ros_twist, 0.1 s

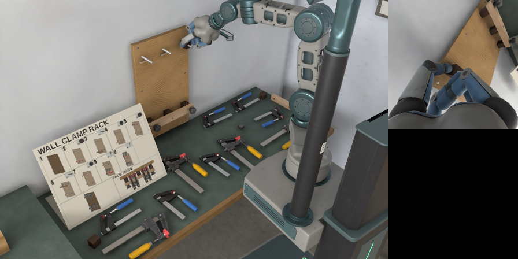R 677 49 426, 70 22 -68, -22 97 9, 25, tips 0 -17 157, -23 0 96, 0 27 160, 16 0 124. Base. Camera -533 855 1119, 65 -45 -61, -57 -82 0

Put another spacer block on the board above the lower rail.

twist: {linear: {x: 0.013, y: 0.002, z: 0.004}, angular: {x: 0.00, y: 0.00, z: 0.00}}
gripper: {position: 0.011}
thumb: {thumb_x: 0.000, thumb_y: 0.000, thumb_z: 0.000}
index: {index_x: 0.000, index_y: 0.000, index_z: 0.000}
middle: {middle_x: 0.000, middle_y: 0.000, middle_z: 0.000}
ring: {ring_x: 0.000, ring_y: 0.000, ring_z: 0.000}
cmd_vel: {linear: {x: 0.000, y: 0.000}, angular: {z: 0.00}}
